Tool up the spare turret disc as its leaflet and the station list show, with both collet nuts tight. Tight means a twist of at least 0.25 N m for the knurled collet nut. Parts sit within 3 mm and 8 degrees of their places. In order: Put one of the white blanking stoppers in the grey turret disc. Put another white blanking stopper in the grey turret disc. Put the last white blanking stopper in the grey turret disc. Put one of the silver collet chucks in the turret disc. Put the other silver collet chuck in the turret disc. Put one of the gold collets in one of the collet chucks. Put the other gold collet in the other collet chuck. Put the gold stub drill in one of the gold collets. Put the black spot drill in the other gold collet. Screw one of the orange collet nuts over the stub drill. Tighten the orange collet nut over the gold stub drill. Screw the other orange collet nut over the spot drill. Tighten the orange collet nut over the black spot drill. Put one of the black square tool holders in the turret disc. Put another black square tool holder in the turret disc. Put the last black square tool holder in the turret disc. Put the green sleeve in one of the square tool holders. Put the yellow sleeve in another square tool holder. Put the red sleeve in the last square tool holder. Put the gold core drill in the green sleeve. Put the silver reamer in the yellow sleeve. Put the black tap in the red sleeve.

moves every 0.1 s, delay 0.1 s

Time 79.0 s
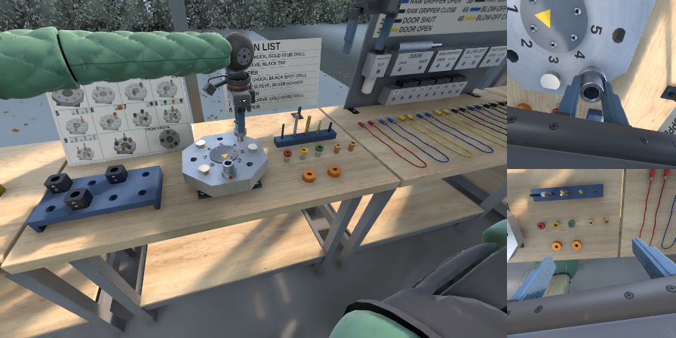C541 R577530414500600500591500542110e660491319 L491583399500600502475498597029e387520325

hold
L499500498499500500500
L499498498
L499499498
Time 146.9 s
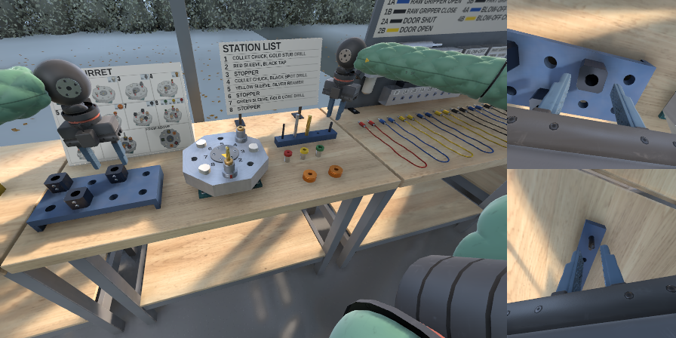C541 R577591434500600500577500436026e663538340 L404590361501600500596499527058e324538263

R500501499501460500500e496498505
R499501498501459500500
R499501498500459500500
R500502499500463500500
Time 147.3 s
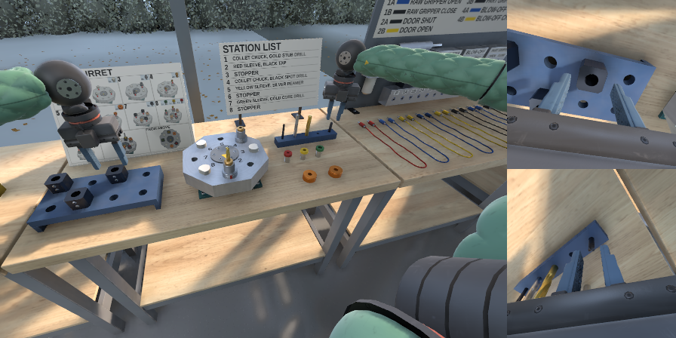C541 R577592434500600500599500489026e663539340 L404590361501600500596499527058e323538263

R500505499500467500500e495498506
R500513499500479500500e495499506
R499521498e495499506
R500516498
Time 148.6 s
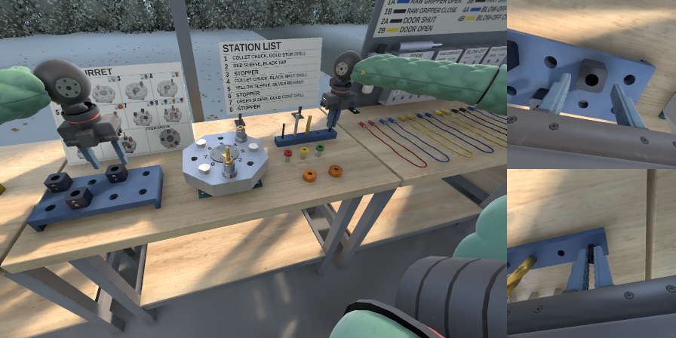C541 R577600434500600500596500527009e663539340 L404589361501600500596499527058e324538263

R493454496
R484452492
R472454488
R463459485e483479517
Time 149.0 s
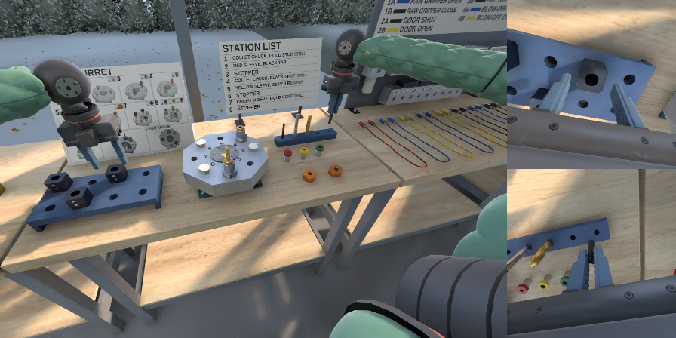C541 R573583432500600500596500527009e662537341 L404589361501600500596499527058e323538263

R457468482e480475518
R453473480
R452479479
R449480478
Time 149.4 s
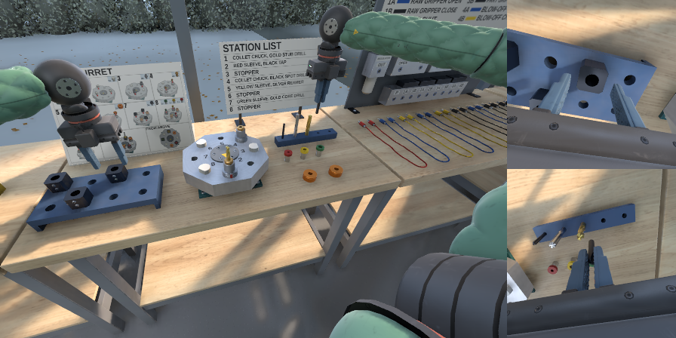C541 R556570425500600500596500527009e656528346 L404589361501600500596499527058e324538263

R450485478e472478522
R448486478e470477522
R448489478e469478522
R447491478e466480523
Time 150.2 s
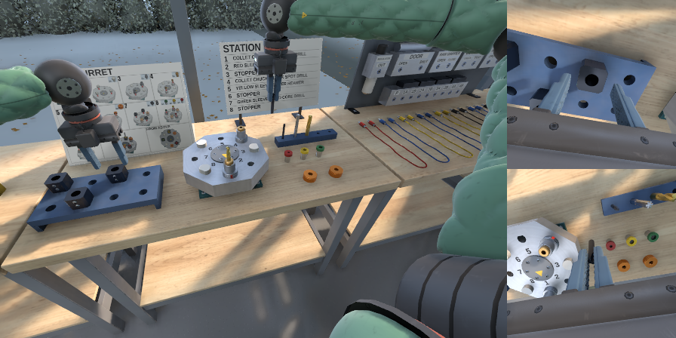C541 R514563408500600500596500527009e634512361 L405590361501600500596499527058e324538263

R451504479
R456507482
R468510486e470494515
R481511491
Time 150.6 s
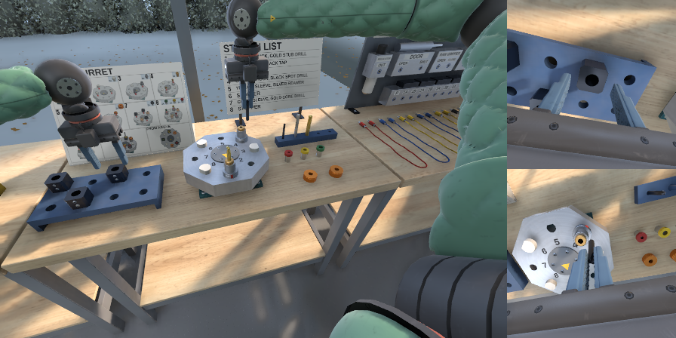C541 R495566400500600500596500527009e619506369 L405590361501600500596499527058e324538263

R492506495
hold
hold
hold
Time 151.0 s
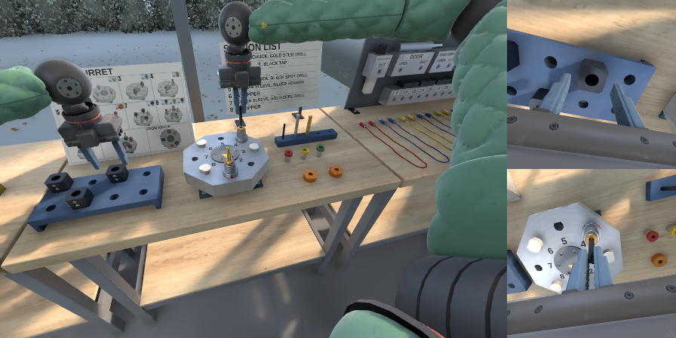C541 R492569399500600500596500527009e615505370 L405590360501600500596499527058e324538263

R500499499
R500501499
R500502498
R500503498
R500504499
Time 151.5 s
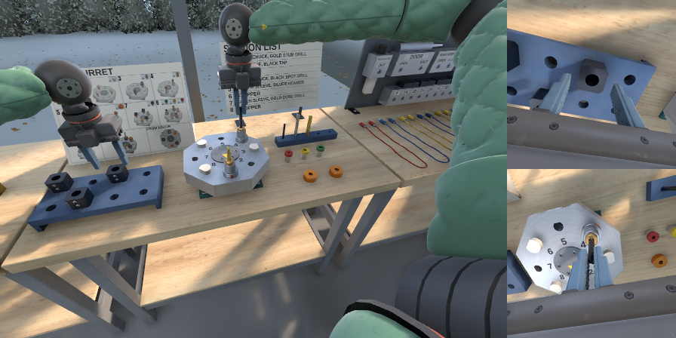C541 R492570399500600500596500527009e615506370 L405590361501600500596499527058e324538263

R500504499
R500504499
R500504499
R500504499
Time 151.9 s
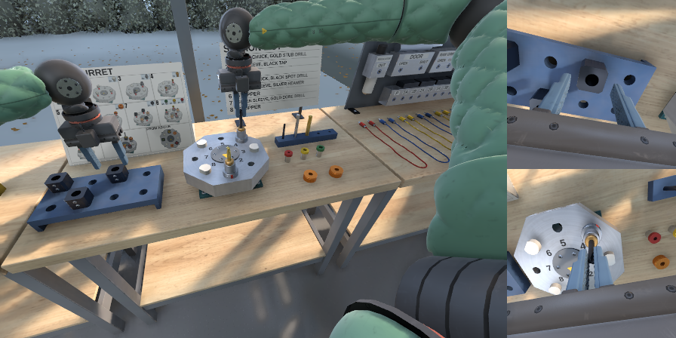C541 R492572399500600500596500527009e615507371 L405590360501600500596499527058e324538263

R500503499
R500503498
R500504498
R500504499
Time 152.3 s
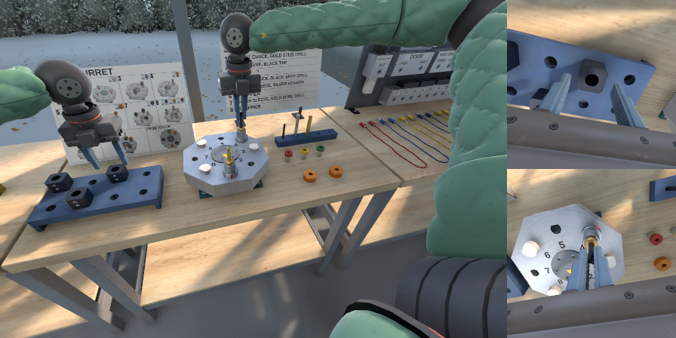C541 R492574399500600500596500527009e615508371 L405590360501600500596499527058e324538263

R500504499
R500503499
R500504498
R500504498
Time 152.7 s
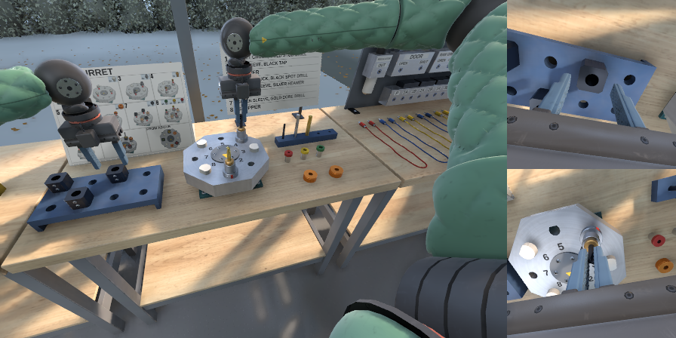C541 R492576399500600500596500527009e615509372 L405590360501600500596499527058e324538263

R500504499
R500504499
R500504498
R500503498e494500503
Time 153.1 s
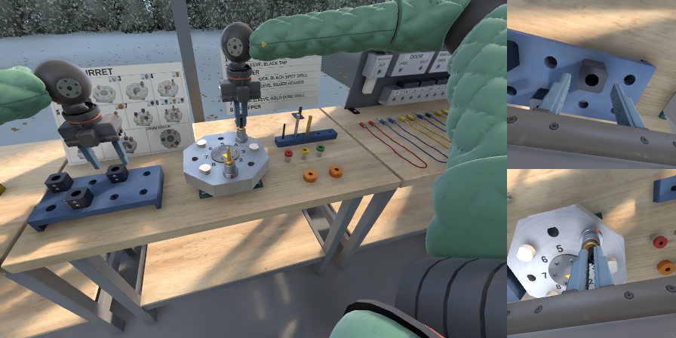C541 R492579399500600500596500527009e615510372 L405590360501600500596499527058e324538263

R500503499
hold
hold
hold
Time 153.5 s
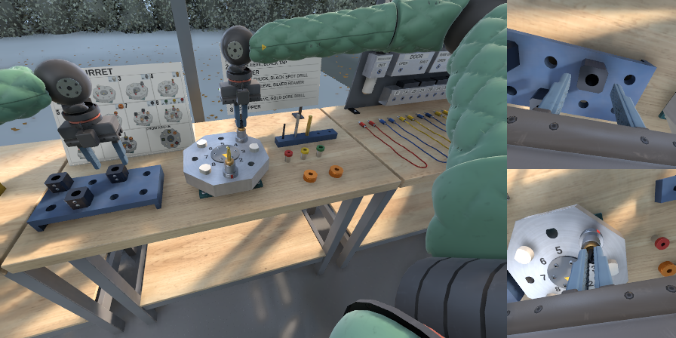C541 R492580399500600500596500527009e615509372 L405590361501600500596499527058e324538263

R500499499500500500510
hold
R500498498
R500495498
R500484499
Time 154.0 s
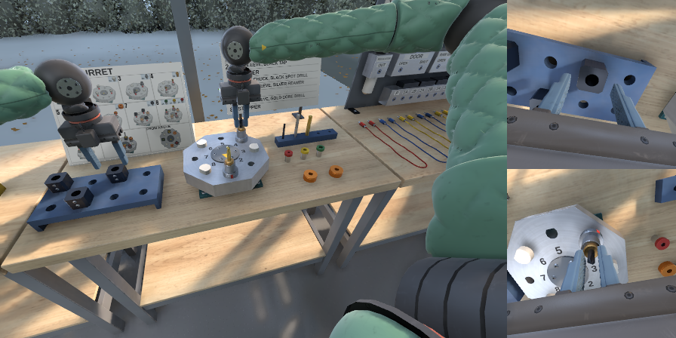C541 R492580399500600500596500527019e615509372 L405590361501600500596499527058e324538263

R502474498500500500539
R517476490
R534487482e529504485
R546501477e540512480
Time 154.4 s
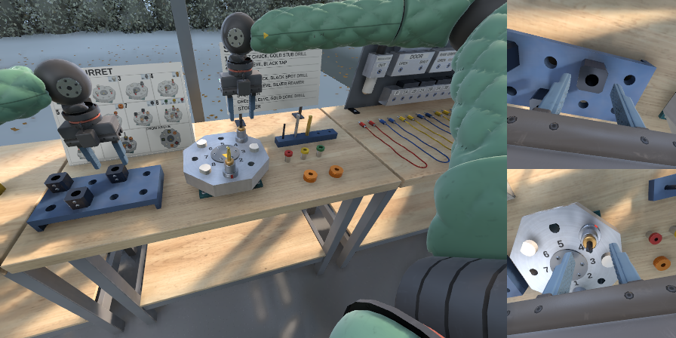C541 R494573397500600500596500527058e618508370 L405590360501600500596499527058e325538263

R548510476e540519480
R547516476e541524479
R547518476e541526477
R545520476e539528476
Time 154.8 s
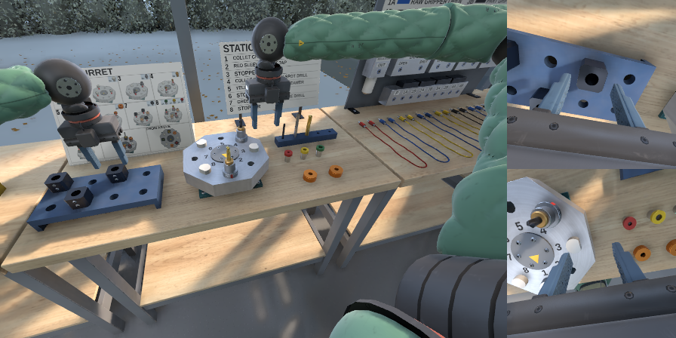C541 R513576389499600500596501527058e637515360 L405589361501600500596499527058e324538263

R545521476e537530474
R544524476
R542525478
R539527480
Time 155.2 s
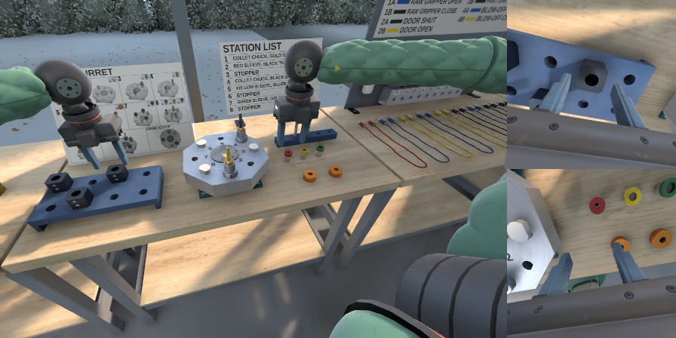C541 R532586379499600500596501527058e655528348 L405590361501600500596499527058e324538263

R533526483
R522523487
R512518492
R505510497
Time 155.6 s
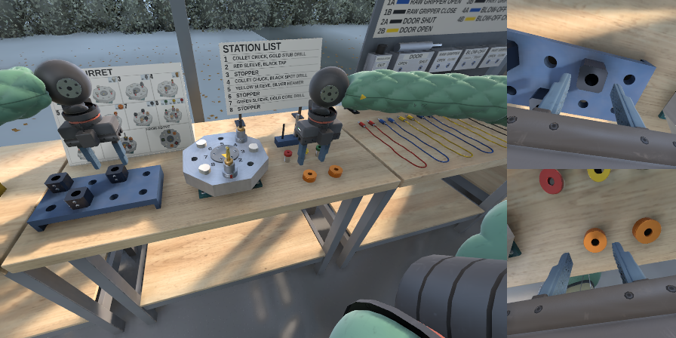C541 R545597373499600500596501527058e666541336 L404590361501600500596499527058e323538264

hold
hold
hold
R499511499
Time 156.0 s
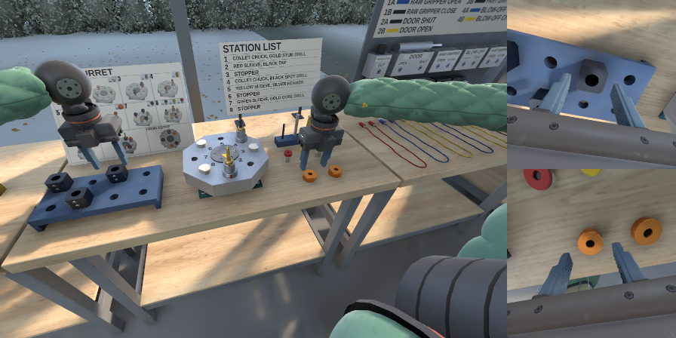C541 R547600372500600500596500527058e667543335 L404590361501600500596499527058e324538263

R498523500
R498527500
R499521500501500500500e495497506
R500511499e495495505
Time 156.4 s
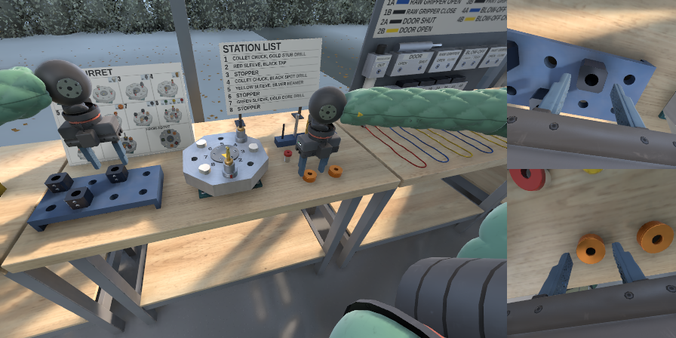C541 R546608373500600499596500527058e667544336 L404590361501600500596499527058e324538264

R500503499e497498504
hold
hold
hold
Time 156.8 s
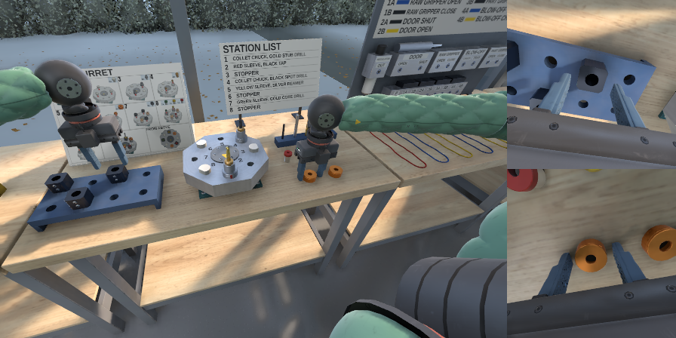C541 R547611373500600500596500527058e667544336 L405590361501600500596499527058e324538264

R499498499500500500460
R499498499500500500460
R500498499500500500460
R500499499500500500460
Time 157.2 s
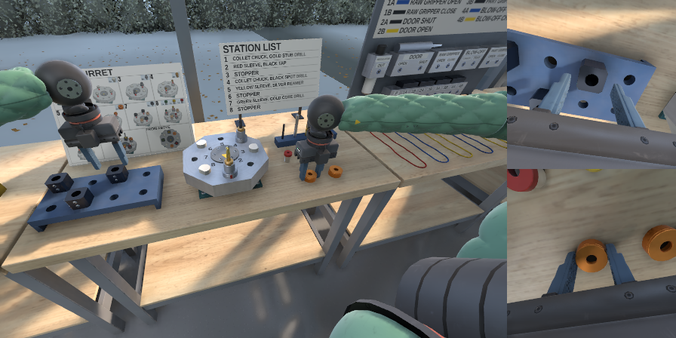C541 R546611373500600500596500527042e667544336 L404590361501600500596499527058e324538264

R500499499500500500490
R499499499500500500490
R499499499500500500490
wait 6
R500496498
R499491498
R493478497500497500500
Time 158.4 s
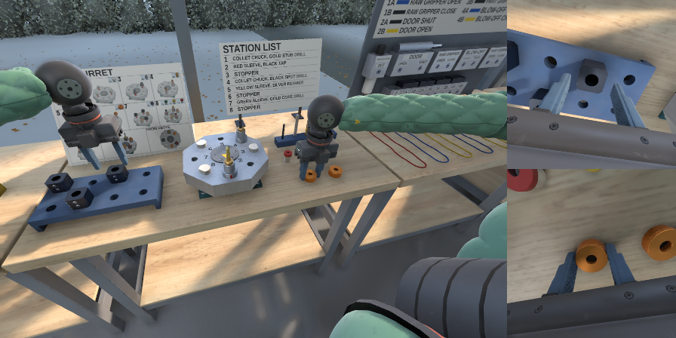C541 R546611373500600500596500527042e667544336 L404590361501600500596499527058e324538263

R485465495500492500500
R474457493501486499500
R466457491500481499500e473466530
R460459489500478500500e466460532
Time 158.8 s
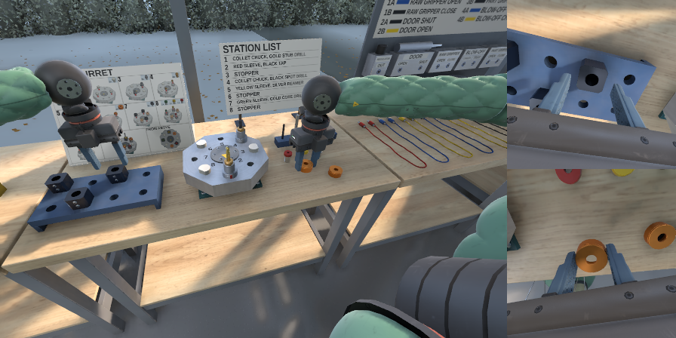C541 R539597371500600501592500540042e663539340 L404590361501600500596499527058e323538263

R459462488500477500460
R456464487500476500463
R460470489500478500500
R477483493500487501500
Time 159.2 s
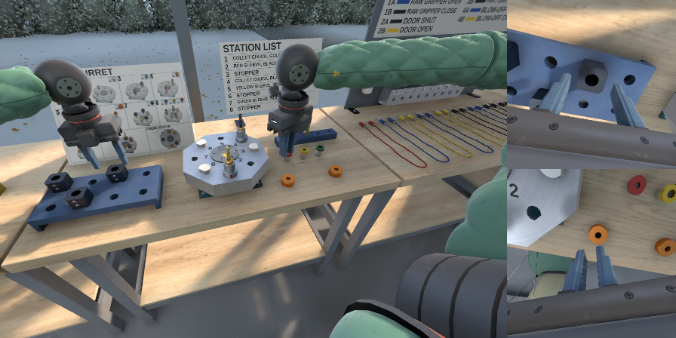C541 R522582366501600501574499568004e649523352 L405590361501600500596499527058e324538263

hold
hold
R509511500500500500540
R517524502500500500540
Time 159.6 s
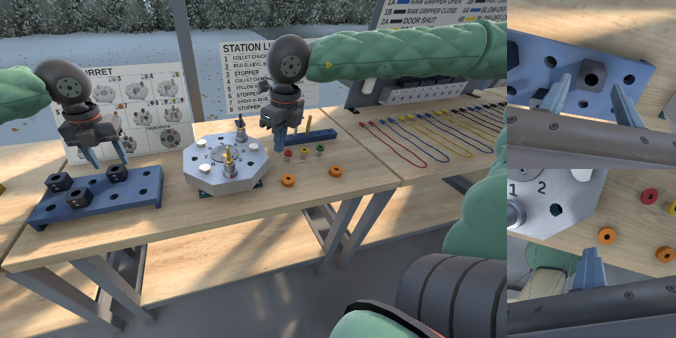C541 R519580365500600501568500573000e645519355 L405589361501600500596499527058e324538264

R522535503499500500540
R522539503500500500540e515523491
R515534501500500500529
R507523499
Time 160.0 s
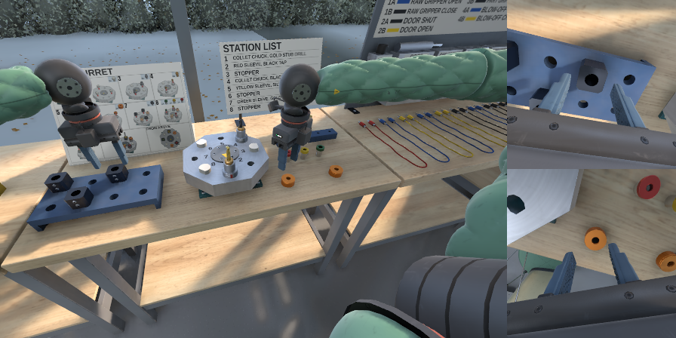C541 R527595367500600500568500573057e651528351 L405589361501600500596499527058e324538263

R502512499
hold
hold
hold
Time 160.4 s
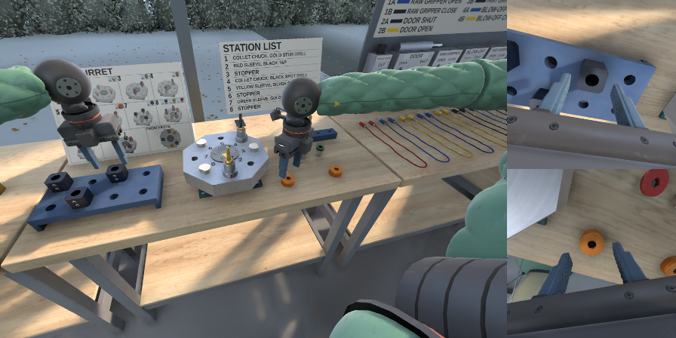C541 R529599367500600500568501573058e653531350 L405589361501600500596499527058e324538263

R500510499
R500522499
R500526499
R500521499e493503507
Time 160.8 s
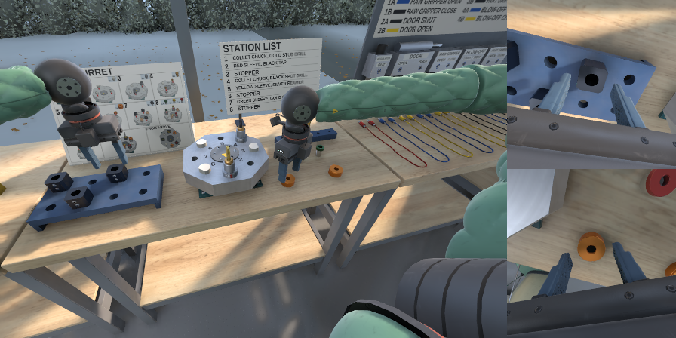C541 R529605367500600500568501573058e653533351 L405589361501600500596499527058e324538264

R500512499e495499505
R500504499
hold
hold
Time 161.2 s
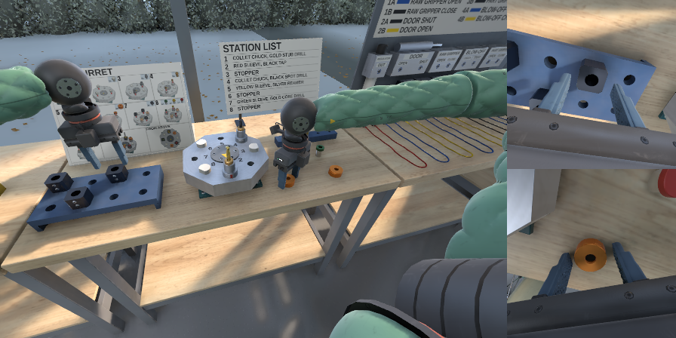C541 R529611367500600500568501573058e652534352 L405590361501600500596499527058e324538263

R499498499501500500460
R499499499501500500460
R499499499500500500460
R500498499500500500460
R500498499500500500490
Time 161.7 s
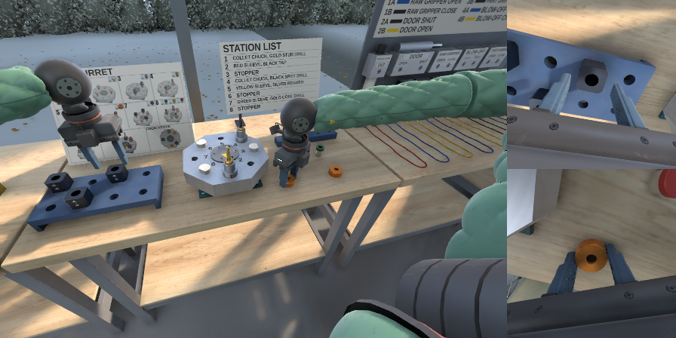C541 R529611367500600500568500573040e652534352 L405590361501600500596499527058e324538263

R500498498500500500490
R500498499500500500490
hold
R499498499
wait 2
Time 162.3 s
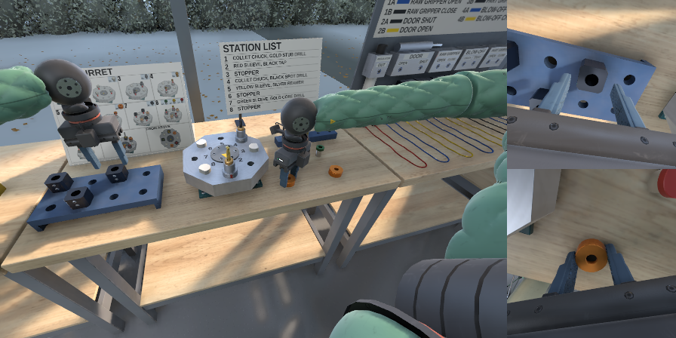C541 R529611367499600500568500573040e652534352 L405590361501600500596499527058e324538263

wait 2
R500496499
R499491499
R495478498500498499500
R489464496500495499500
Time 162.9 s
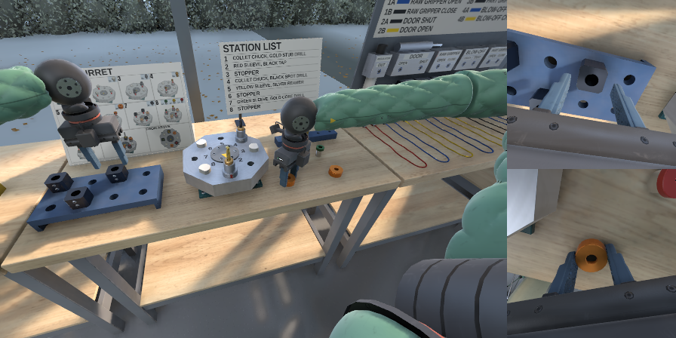C541 R529609367499600500568500573040e652534351 L405590361501600500596499527058e324538263

R481455494500492500500e482476512
R474452492500489500500
R468453492500487500500
R465455491500485500500
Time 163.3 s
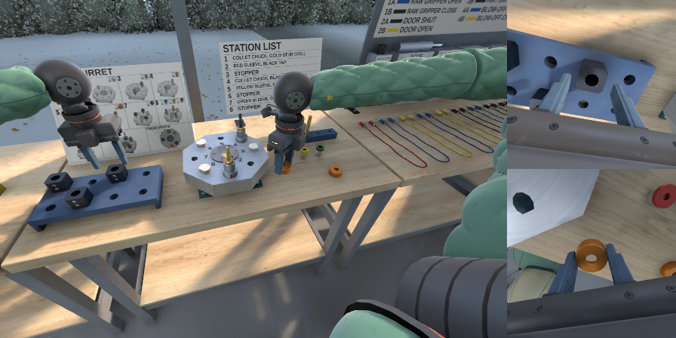C541 R522594365500600500560500580040e647526355 L405589361501600500596499527058e324538263

R464459490500485500500e462467520
R462460490500484500500
R460462490500483500500
R459466489500482500500e456473519
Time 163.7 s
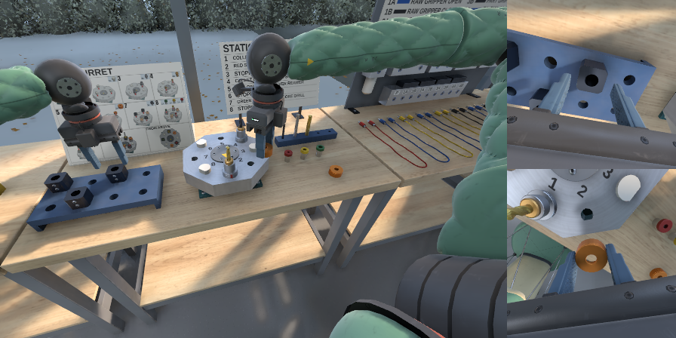C541 R507577362500600500542500591040e633512362 L405590361501600500596499527058e324538263

R458471489500482501500e454474517
R460479489500483501500
R471494492500488500500
R483506495500493500500 L500499499
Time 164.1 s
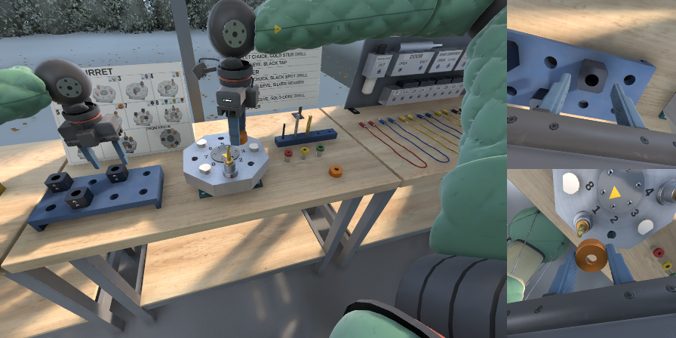C541 R491566358500600500518500598040e616502368 L405590361501600500596499527058e324538263

R494507498
hold
hold
hold
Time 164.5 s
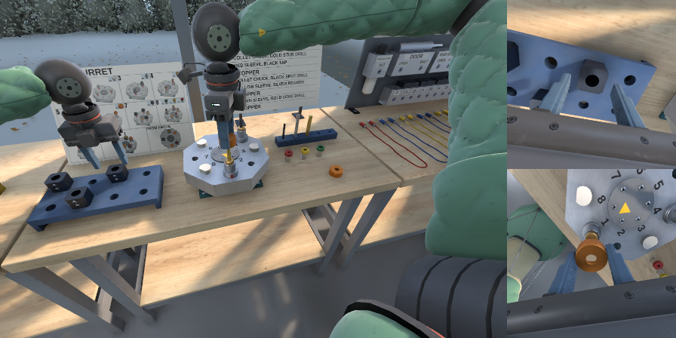C541 R487568357500600500512500599040e611502371 L405590361501600500596499527058e324538263

hold
R500499499
R500500499500499500500
hold
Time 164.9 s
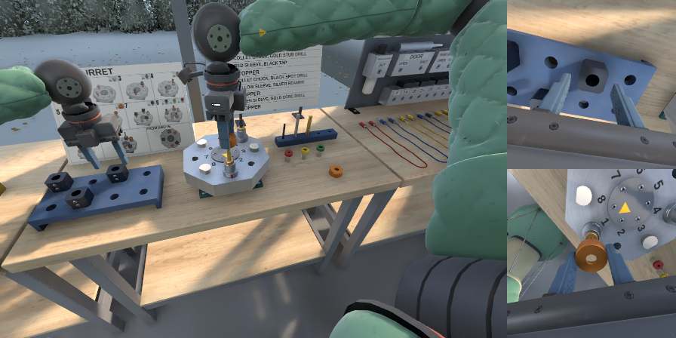C541 R487568357500600500512500599040e611502371 L405590361501600500596499527058e324538263

R501499499
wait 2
R500498499
hold
R500500499
R500501499
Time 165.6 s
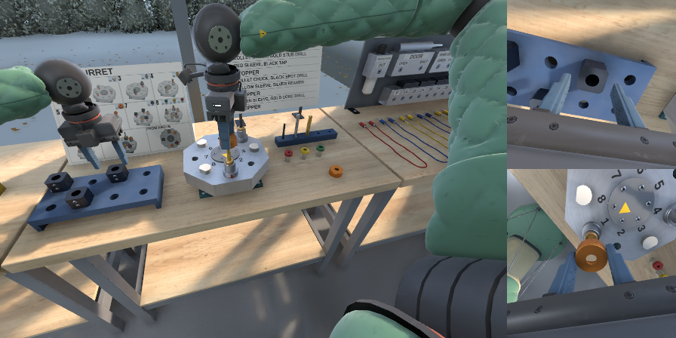C541 R487568357500600500511500599040e611502371 L405590361501600500596499527058e324538263

R500503499
R500504499
R500505499
R500504499
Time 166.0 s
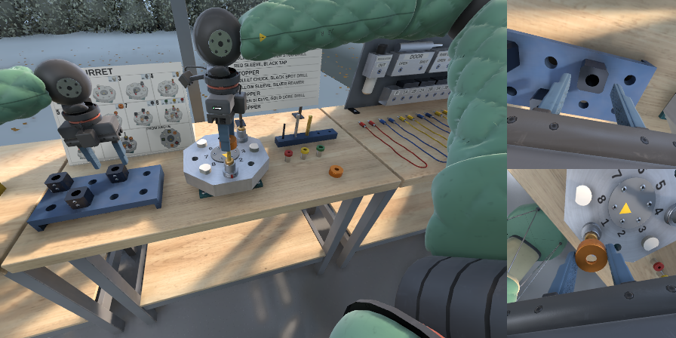C541 R487570357500600500511500599040e611503371 L405590361501600500596499527058e324538263

R500504498
R501504498e497502502
R501504499
R500504499
